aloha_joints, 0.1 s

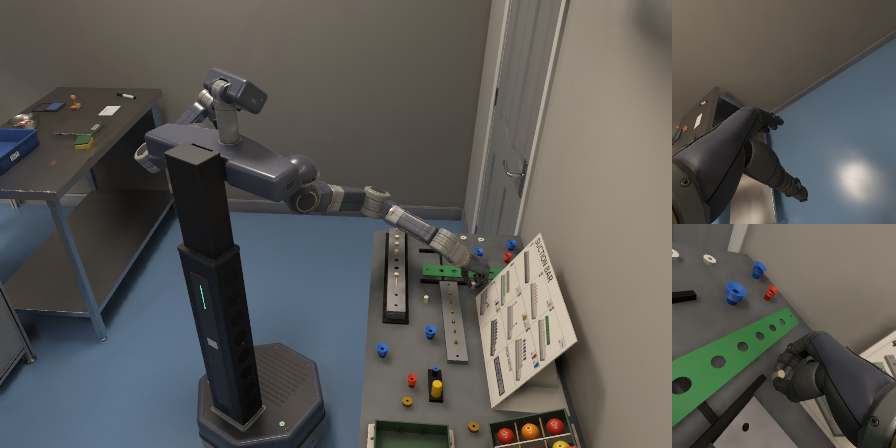R joints 28 66 85 75 -27 -70 -68, 363 -682 873, 6 -5 -100, 76 -65 8, 6, tips 15 35 124, 24 57 125, 6 56 125, -10 40 64, -21 39 58. L joints 85 76 -60 109 56 -98 43, 426 450 1072, 0 0 -100, -82 -57 0, 96, tips 15 12 123, 21 -106 124, 4 -106 125, -13 -107 122, -28 -104 102. Torso joints 577. Base. Camera -975 -1102 2023, 67 48 -56, 57 -82 -2
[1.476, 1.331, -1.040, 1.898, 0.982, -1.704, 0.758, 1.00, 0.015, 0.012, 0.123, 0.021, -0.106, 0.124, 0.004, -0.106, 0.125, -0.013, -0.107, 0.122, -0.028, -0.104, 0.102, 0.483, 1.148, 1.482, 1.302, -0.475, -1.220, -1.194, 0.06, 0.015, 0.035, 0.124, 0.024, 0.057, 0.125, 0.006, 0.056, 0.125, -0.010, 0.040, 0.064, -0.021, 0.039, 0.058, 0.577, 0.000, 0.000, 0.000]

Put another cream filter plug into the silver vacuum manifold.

[1.476, 1.331, -1.040, 1.897, 0.982, -1.703, 0.757, 1.00, 0.015, 0.012, 0.123, 0.021, -0.106, 0.124, 0.004, -0.106, 0.125, -0.013, -0.107, 0.122, -0.028, -0.104, 0.102, 0.460, 1.158, 1.473, 1.343, -0.488, -1.242, -1.178, 0.00, 0.016, 0.045, 0.122, 0.023, 0.053, 0.124, 0.006, 0.052, 0.123, -0.010, 0.040, 0.061, -0.020, 0.039, 0.057, 0.577, 0.000, 0.000, 0.000]
